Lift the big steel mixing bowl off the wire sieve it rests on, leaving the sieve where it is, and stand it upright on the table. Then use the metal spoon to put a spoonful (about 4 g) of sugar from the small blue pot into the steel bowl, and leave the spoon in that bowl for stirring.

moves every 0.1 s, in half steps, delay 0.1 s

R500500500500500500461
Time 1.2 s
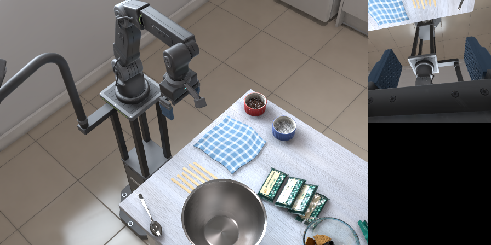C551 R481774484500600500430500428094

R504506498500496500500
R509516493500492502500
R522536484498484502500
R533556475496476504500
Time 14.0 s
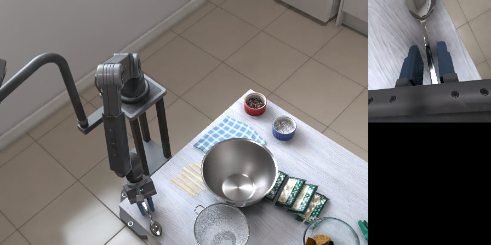C551 R445886459522584451409500459023

hold
R500500500500500500495
hold
R500500500500500500497
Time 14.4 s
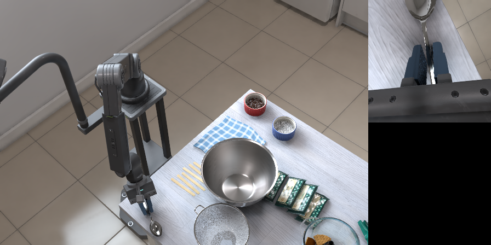C551 R445886459522584451409500459013

hold
R500500500500500500497
hold
hold
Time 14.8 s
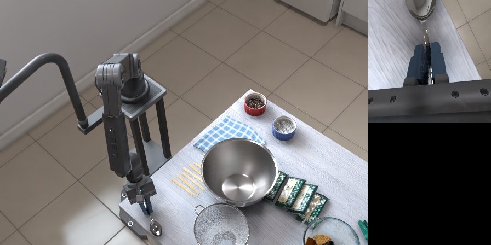C551 R445886459522584451409500459009

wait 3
R500490500
R500476502
R500456502
R500446500
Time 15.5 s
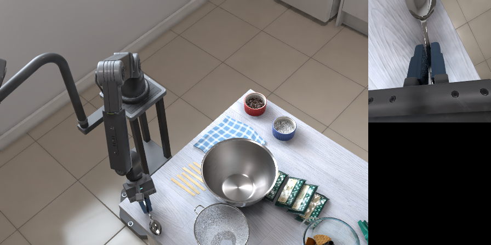C551 R445881460522584451409500459009

R500452498
R500466498
R500482500
hold
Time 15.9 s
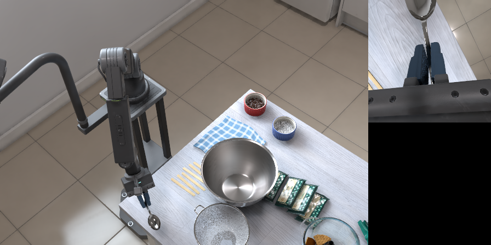C551 R445873459522584451409500459009

hold
R500500498
hold
hold
R506492505500500498500
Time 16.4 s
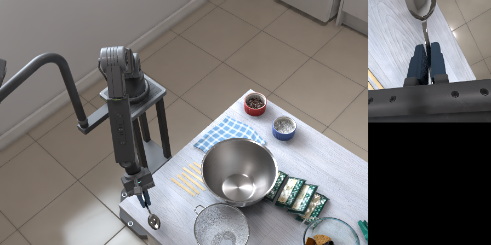C551 R445873459522584451409500459009

R513482511500500496500
R524466521501498494500
R533452527501496492500
R543438532503494490500
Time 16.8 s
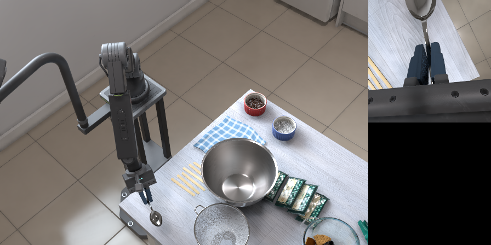C551 R448868462526583451409503458009

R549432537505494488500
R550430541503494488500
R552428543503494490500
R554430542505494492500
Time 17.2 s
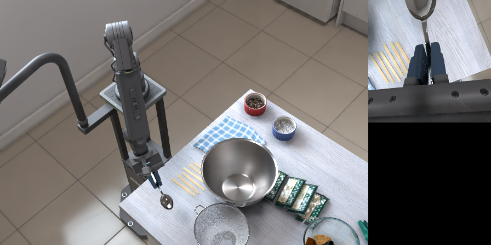C551 R458853471534582455412511454009

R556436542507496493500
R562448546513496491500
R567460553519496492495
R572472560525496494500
